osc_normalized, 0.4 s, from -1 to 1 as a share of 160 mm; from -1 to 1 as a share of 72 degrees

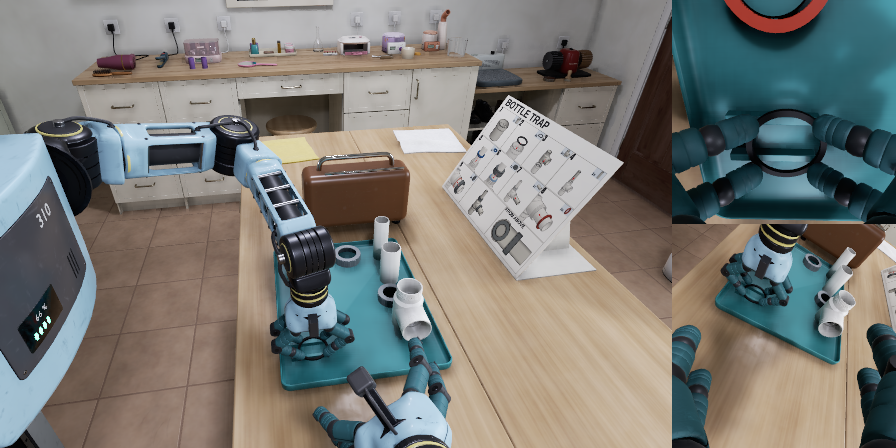R 487 -131 181, -2 87 -49, 87 26 42, 112, tips 19 -66 131, 19 66 131, -19 66 131, -19 -66 131. L 427 86 6, 0 0 -100, 100 3 0, 30, tips 19 24 110, 19 -22 109, -19 -22 109, -19 23 110. Base. Camera 398 -419 608, 12 83 -55, 99 -15 -1

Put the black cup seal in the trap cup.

[-0.086, -0.014, -0.098, 0.158, 0.148, -0.056, -1.00, 0.000, 0.000, 0.000, 0.000, 0.000, 0.000, 0.000, 0.000, 0.000, 0.000, 0.000, 0.000, 0.000, 0.166, 0.204, 0.002, -0.002, -0.175, 0.73, 0.000, -0.004, -0.007, 0.000, 0.024, -0.012, 0.000, 0.023, -0.006, 0.000, -0.011, -0.006, 0.000, 0.000, 0.000]
